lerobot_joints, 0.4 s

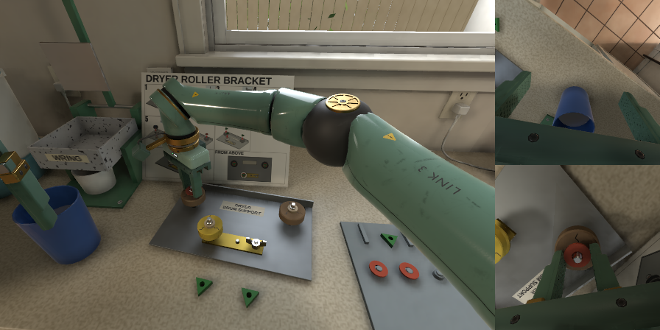R joints 106 2 -101 52 -111 104 -103, 604 -28 964, 0 0 -100, 88 48 0, 31. L joints 131 47 -94 113 159 -122 109, 417 201 1125, 0 0 -100, 0 100 0, 110. Torso joints 281. Base. Head -18 36. Camera 173 -27 1331, 77 -25 -59, -31 -95 0
{"right_j1.pos": 106.1, "right_j2.pos": 2.2, "right_j3.pos": -100.7, "right_j4.pos": 51.9, "right_j5.pos": -110.9, "right_j6.pos": 103.8, "right_j7.pos": -102.6, "right_grip.pos": 28, "left_j1.pos": 130.6, "left_j2.pos": 47.4, "left_j3.pos": -94.1, "left_j4.pos": 113.1, "left_j5.pos": 158.9, "left_j6.pos": -122.5, "left_j7.pos": 109.5, "left_grip.pos": 100, "t1.pos": 280.7, "forward.pos": 0.0, "left.pos": 0.0, "turn_left.pos": 0.0, "pan.pos": -18.1, "tilt.pos": 36.1}

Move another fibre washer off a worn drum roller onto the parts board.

{"right_j1.pos": 107.0, "right_j2.pos": 2.3, "right_j3.pos": -100.6, "right_j4.pos": 52.3, "right_j5.pos": -110.6, "right_j6.pos": 104.6, "right_j7.pos": -102.6, "right_grip.pos": 0, "left_j1.pos": 130.6, "left_j2.pos": 47.4, "left_j3.pos": -94.1, "left_j4.pos": 113.1, "left_j5.pos": 158.9, "left_j6.pos": -122.5, "left_j7.pos": 109.5, "left_grip.pos": 100, "t1.pos": 280.7, "forward.pos": 0.0, "left.pos": 0.0, "turn_left.pos": 0.0, "pan.pos": -18.1, "tilt.pos": 36.1}
